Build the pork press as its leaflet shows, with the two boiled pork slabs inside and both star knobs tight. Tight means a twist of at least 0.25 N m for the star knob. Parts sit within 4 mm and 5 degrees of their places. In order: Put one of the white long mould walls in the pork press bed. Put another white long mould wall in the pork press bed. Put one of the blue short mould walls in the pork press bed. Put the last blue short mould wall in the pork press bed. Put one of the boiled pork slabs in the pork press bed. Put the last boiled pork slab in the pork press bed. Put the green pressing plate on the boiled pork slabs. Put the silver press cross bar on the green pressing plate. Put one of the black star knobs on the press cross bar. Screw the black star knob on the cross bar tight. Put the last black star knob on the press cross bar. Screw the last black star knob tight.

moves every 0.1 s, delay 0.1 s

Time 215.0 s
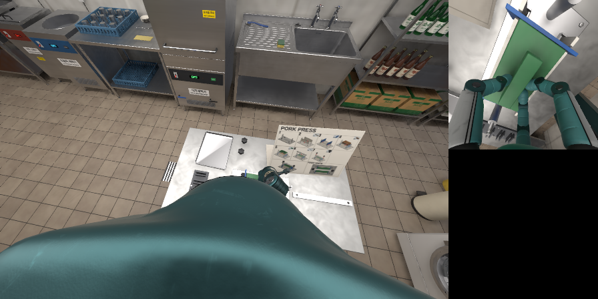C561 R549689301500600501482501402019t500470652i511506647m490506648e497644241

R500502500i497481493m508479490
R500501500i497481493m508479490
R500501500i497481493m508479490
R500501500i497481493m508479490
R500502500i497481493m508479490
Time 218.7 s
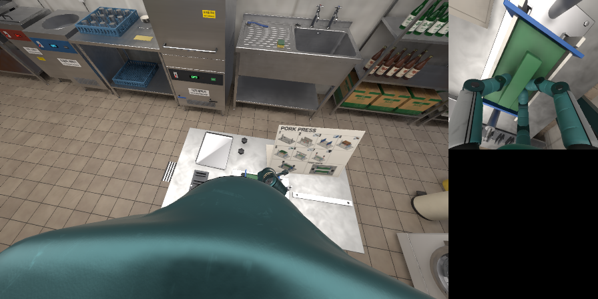C561 R549692302500600502482502402023t500467653i511507648m489506649e496644241

Rt500499499i503502500m497502500
Rt500492499i515509503m485509502
Rt500488500i519511504m476514503
Rt500491500m480512503
Rt500498501i510506503m489506502
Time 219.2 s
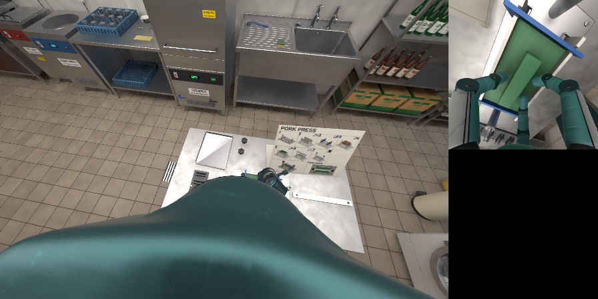C561 R549692302500600502482502402058t500456652i528516651m469518651e496644240

Rt500504500i505503501
Rt500505501
Rt500504500
hold
hold
hold
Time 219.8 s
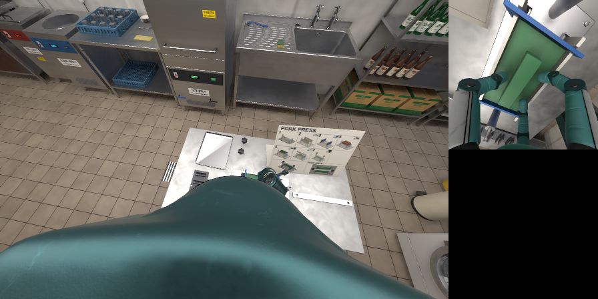C561 R549692302500600502482502402061t500461653i533519652m466520652e496644240

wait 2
R500493500
R501484500
R501474501
R502468501
R504464500
R508465498
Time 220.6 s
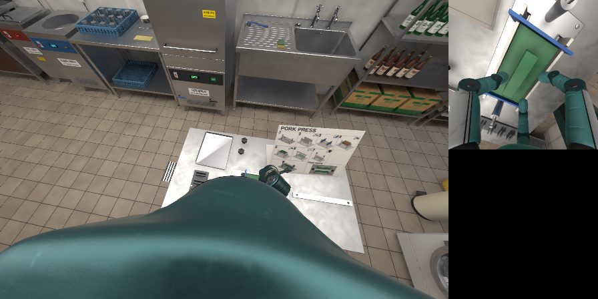C561 R549681302500600502482502402061t500461653i533519652m466519652e499645243

R516470497
R524478496499499500500
R532487494
R535495494
R536499493
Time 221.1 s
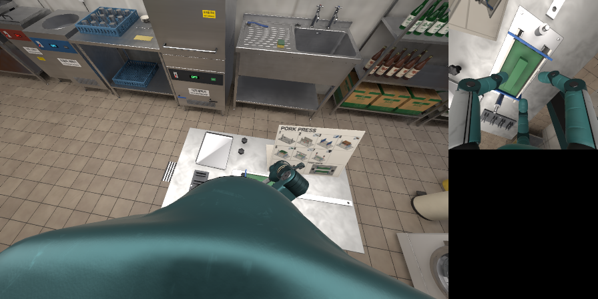C561 R561670300500600502483502401061t500461653i533519652m466519652e510644250

R535499493
R535499493
R536500494499500500500
R536500494
R536499494
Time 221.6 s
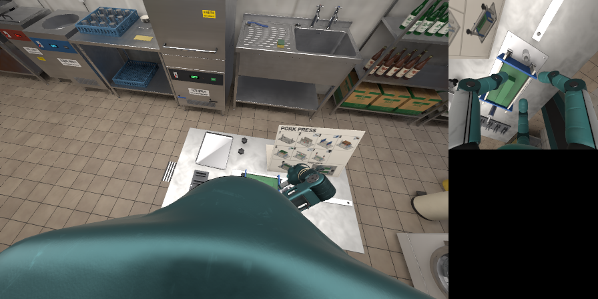C561 R579669296500600501483501401061t500461653i533519652m466519652e524641255

R536499493
R536498493
R535498493
R535499494500499499500
R536499494
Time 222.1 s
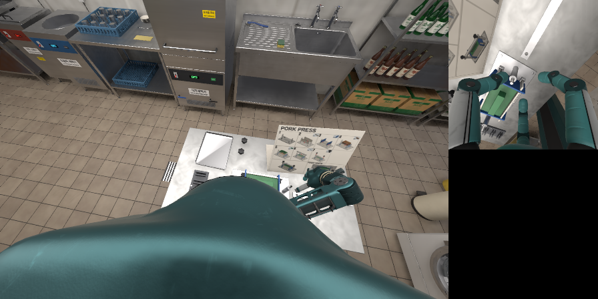C561 R597669293499600501483501401061t500461653i533519652m466519652e537636256

R536499494
R536498494
R535498493499500500500
R535498493
R535498493
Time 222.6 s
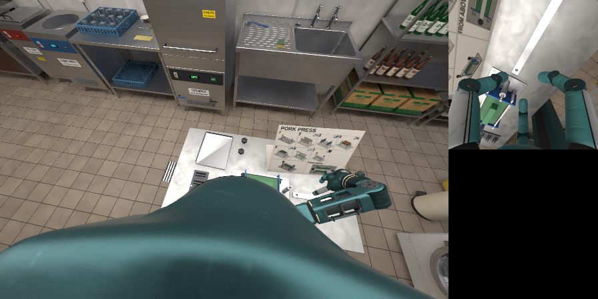C561 R615668290499600500484500401061t500461653i533519652m466519652e552627257

R536498494500500499500
R535499494
R529500495
R521500496
R510500498
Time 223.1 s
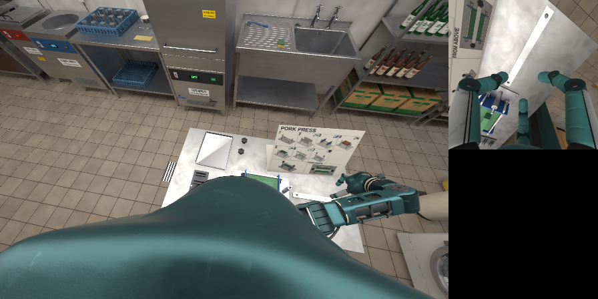C561 R632668287499600500484500401061t500461653i533519652m466519652e565615257

hold
hold
hold
hold
Rt500498501i502501501m498501501
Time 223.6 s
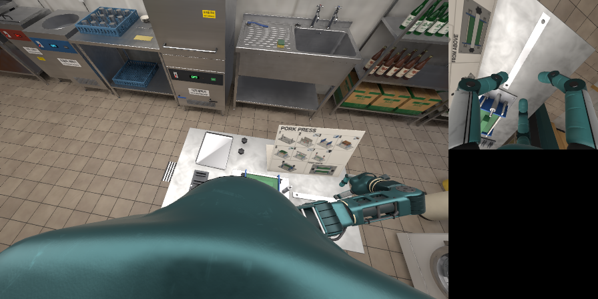C561 R634668286500600500484500401061t500461653i533519652m466519652e566614257

Rt500487503i512507503m489506503
Rt500471503i526515503m475515503
Rt500462500i534520500m467519500
Rt500469497i529517497m471517497
Rt500482497
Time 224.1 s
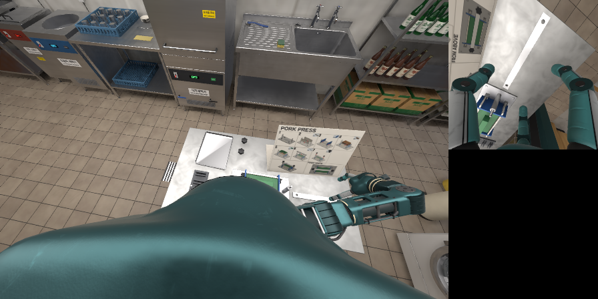C561 R633668286500600500484500401135t500424655i566538655m435537655e566614257

Rt500490498
Rt500495499
hold
Rt500501500
R500502500
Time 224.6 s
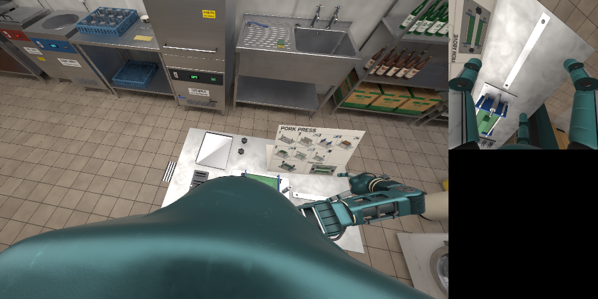C561 R633668286500600500484500401148t500414652i573542652m428542653e566614257

R500507500e501507500
R500514500e501515500
R500522500e500521500
R500527500e500521500
R500526500e500521500
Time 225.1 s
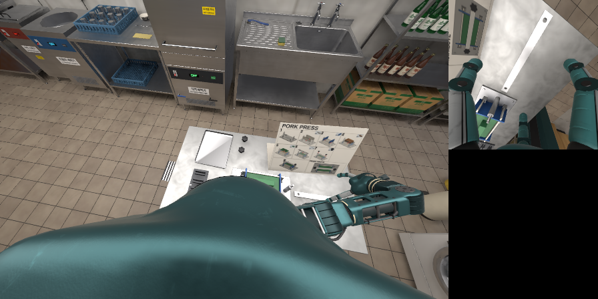C561 R633670286500600500484500401148t500416653i573542652m428542653e566614257

R500522500e500521500
R500520500e500521500
R500519500e500521500
R500521500e500521500
R500520500e500521500
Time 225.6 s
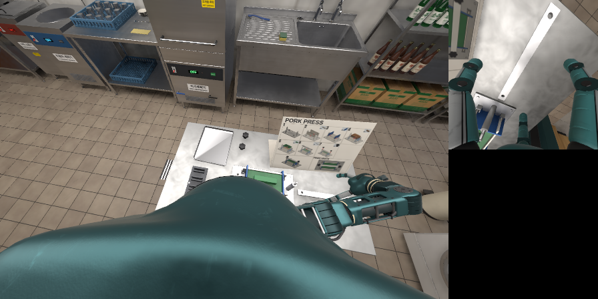C561 R634670286500600500484500401148t500416653i573542652m428542653e566614257

R500521500e500521500
R500521500e500521500
R500520500e500521500
R500517500e500521500
R500511500e500519500
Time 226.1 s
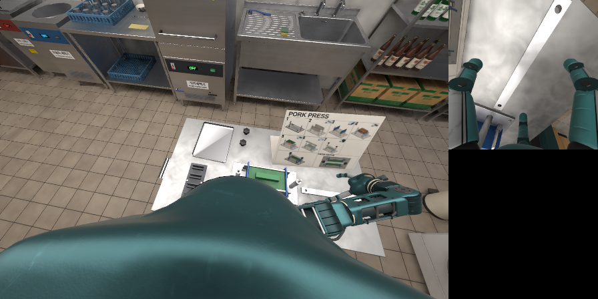C561 R634669286500600500484500401148t500416653i573542652m428542653e566614257

hold
hold
hold
hold
hold
R500503500t500504500i496498500m503498500
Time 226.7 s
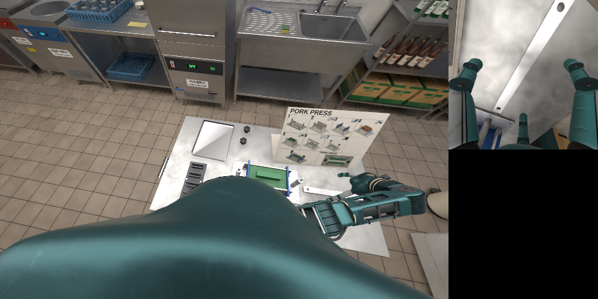C561 R634668286500600500484500401148t500416653i573542652m428542653e566614257

R500504500t500510500i491495500m508495500
R501505500t500512500i489494500m510494500
R501504500t500510500i490494500m510494500
R501504500t500507500i490494500m510495500
R501504500t500505500i490494500m510494500
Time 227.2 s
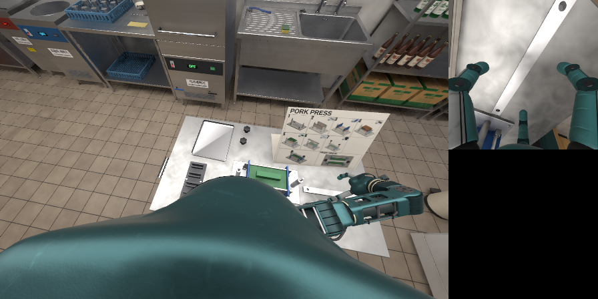C561 R634670286500600500484500401124t500429653i561535652m439535653e566614257

R500504500t500505500i490494500m510494500
R500505500t500506500i490494500m510494500
R499505500t500508500i490494500m510494500
R500505501t500508500i490494500m510494500
R500505501t500509499i490494497m510494498
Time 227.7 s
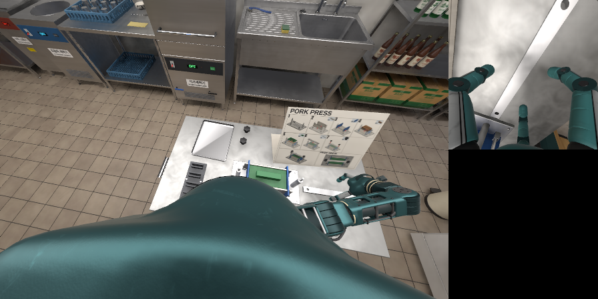C561 R634672286500600500484500401095t500438653i546526652m454527653e566614257

R500504500t500509500i490494493m510494494
R499504500t500509500i490494489m510494489
R499504500t500509500i490494487m511494486
Rt500511494i496498493m504498493
Rt500512491i497498495m504498494
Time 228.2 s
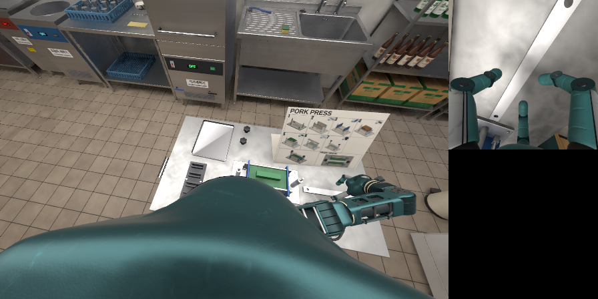C561 R634674286500600500484500401061t500452653i529517640m470517640e566614257

Rt500511488
Rt500510490m501499498
Rt500509498i492496496m507496496
Rt500497503i499500499m500500499
Rt500499500
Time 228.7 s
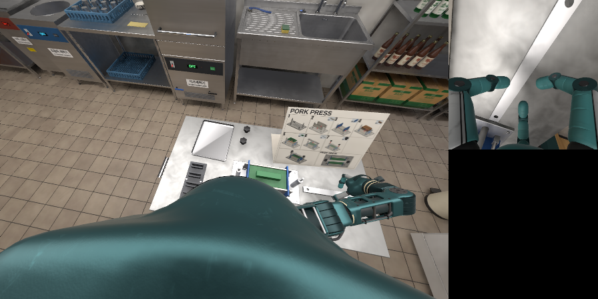C561 R634674286500600500484500401043t500469641i525514636m475515636e566614257

Rt500501496i500500499m501500500
Rt500503494i502501501m498501501
hold
hold
Rt500494505i506504506m494504506
Rt500481514i520511515m481511515
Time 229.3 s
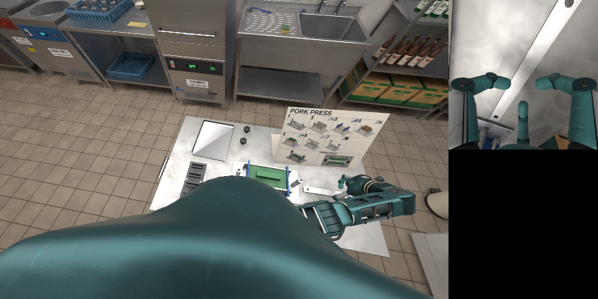C561 R634674286500600500484500401048t500468638i528516638m472516637e566614257

Rt500460516i531518516m469518516
Rt500456511i536521511m464521511
Rt500471503
Rt500483499i517510499m483510499
Rt500493498
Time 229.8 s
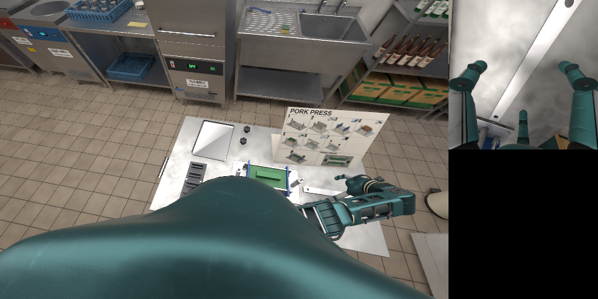C561 R634674286500600500484500401143t500420654i569540654m431540654e566614257

hold
hold
R500501499t500505501i499499500m501499500
Rt500514500i494496500m507496500
R501502500t500513500i490494500m510494500
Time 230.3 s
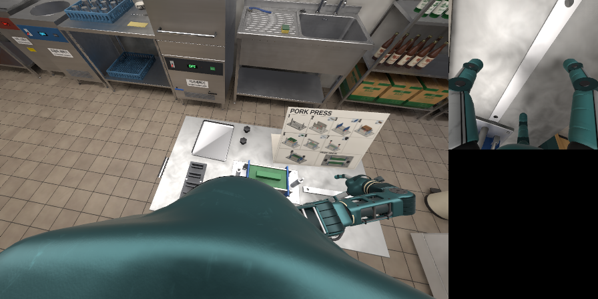C561 R634674286500600500484500401144t500421653i570541653m430541653e566614257

Rt500509499i491495499m509495499
R500502500t500505499i491495499m509495499
Rt500504500i491495500m510495500
R499502500t500505500i490494500m511494500
R500501500t500506500i489494500m511494500
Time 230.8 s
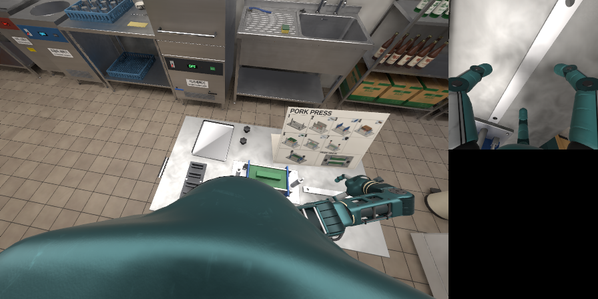C561 R634675286500600500484500401113t500433652i555532653m445532652e566613257

R500502500t500507500i490494500m510494500
Rt500508500i490494500m511494500
R500501500t500508500i490494500m511494500
R500501500t500508500i490494500m510494500
Rt500508500i490494500m510494500
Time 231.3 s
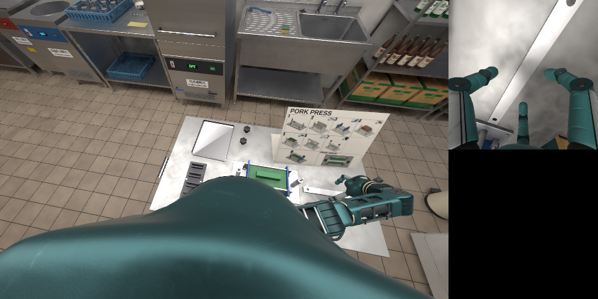C561 R634676286500600500484500401082t500445652i540523653m461523652e567613257

R500501500t500508500i490494500m505497500
Rt500511500i496497500m504498500
Rt500512500i496498500m504498500
Rt500512500
Rt500506499i488493497m511494497
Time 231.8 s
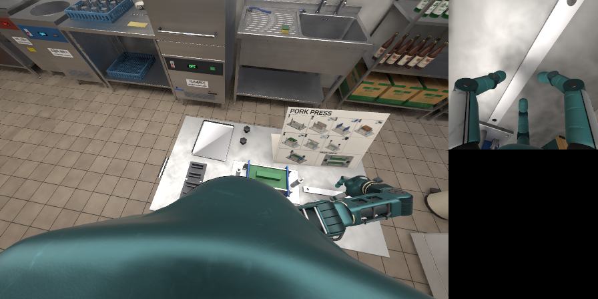C561 R634676286500600500484500401059t500461652i532518653m468518652e567613257

Rt500501500i499499500m501499500
Rt500504499i495497499m505497499
R499501500t500501500i505503501m496502501
R499502500m497502501
R500503500t500499501
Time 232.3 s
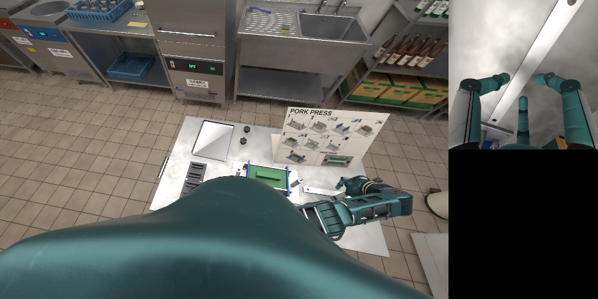C561 R634677286500600500484500401051t500465652i529517652m471517652e567613257

R500503500
R500502500
R500502500
R500502500
R500502501
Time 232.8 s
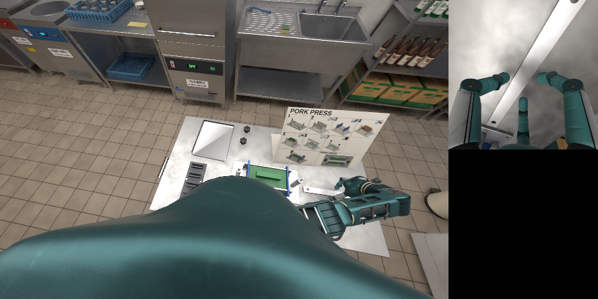C561 R634678286500600500484500401055t500464653i531518652m469518653e567613257

R500503501
R500503500
R500502500
R500502500
R500502500
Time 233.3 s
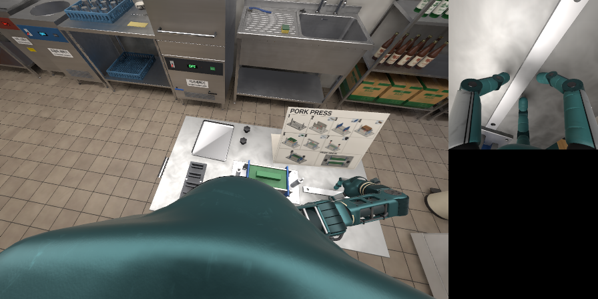C561 R634679286500600500484500401055t500464653i531518652m469518653e567613257

R500502500
R500502499
R499503499
hold
R500500500
Rt500501500
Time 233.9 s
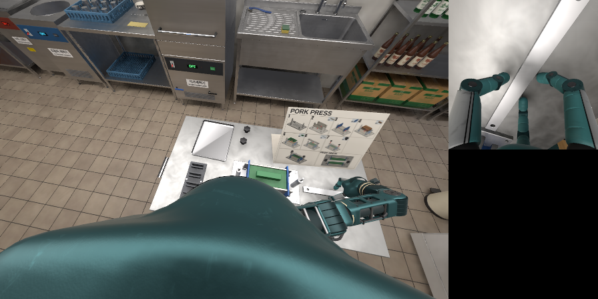C561 R634680286500600500484500401054t500464653i531518652m470517652e567613257

hold
hold
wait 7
R499501499
hold
Rm499501500
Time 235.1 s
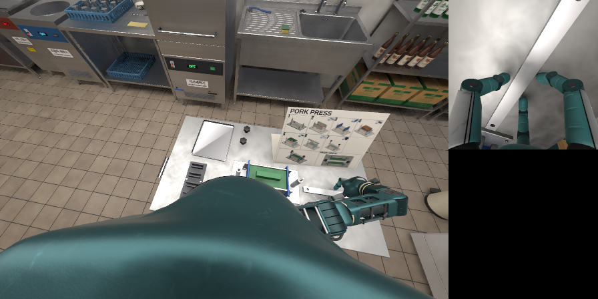C561 R634680286500600500484500401054t500465653i531518652m470518652e567613257

R500501500
Rt500499500
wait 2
Rt500505500i496498500m504498500
hold
Rt500505500
Rt500505500i496498500m504498500
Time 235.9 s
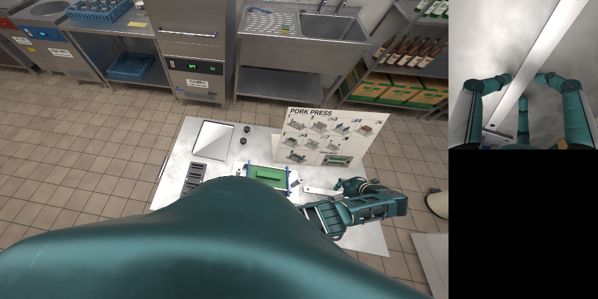C561 R634680286500600500484500401047t500469653i527516652m472516652e567613257

Rt500505500i496498500m504498500
Rt500505500i496498500
Rt500500499i496498500m504498500
Ri496498500m504498500
Rt500499500i501500500m504498500
Rm504498500
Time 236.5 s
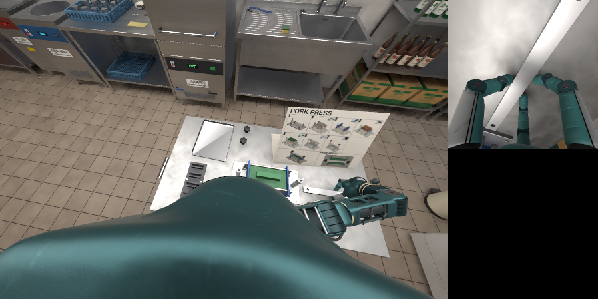C561 R634680286500600500484500401038t500470652i523513652m477513652e567613257

Rm504498500
Rm504498500
Rm505497500
hold
Rm505497500
Rt500500499m506497499
Rm506496499
Rm507496499
hold
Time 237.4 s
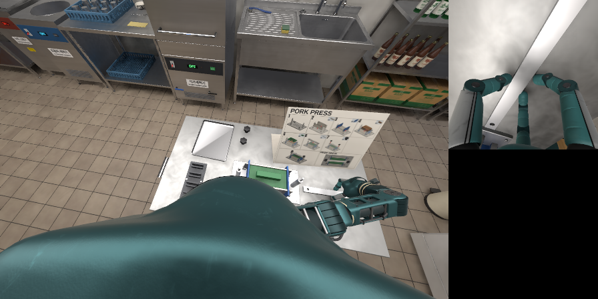C561 R634680286500600500484500401037t500468653i525514652m483510653e567613257

Rt500501500m506497499
Ri499500500m503499499
Rt500514495i484491493m517490490
Rt500526489i471483483m529483479
Rt500532484i465480476m536479470
Rt500532484i477487484m533481472
